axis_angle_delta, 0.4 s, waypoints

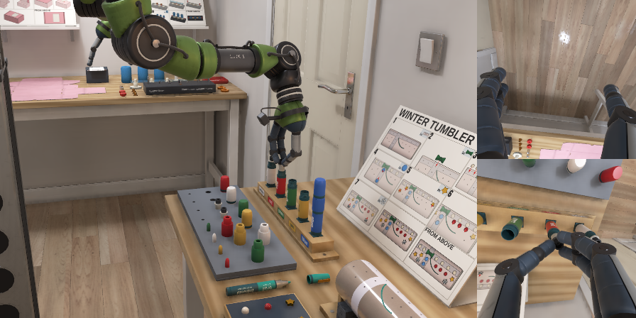R 543 -147 119, -3 18 -98, -17 97 18, 2, tips 0 -10 144, 12 9 146, -12 9 146. L 253 741 238, 0 0 -100, -100 0 0, 126, tips 0 75 145, 12 -74 147, -12 -74 147. Base. Camera 22 -1178 519, 34 88 -33, 93 -36 2

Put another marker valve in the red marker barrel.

right position: 0.1 0.0 -1.0; gripper: 0.0; thumb: 0.0 0.5 -0.2; index: 0.0 -0.7 -0.3; middle: 0.0 -0.7 -0.3
left position: 0.0 0.0 0.0; rotation: 1.00 0.02 -0.02 0.1
base: 0.0 0.0 0.0
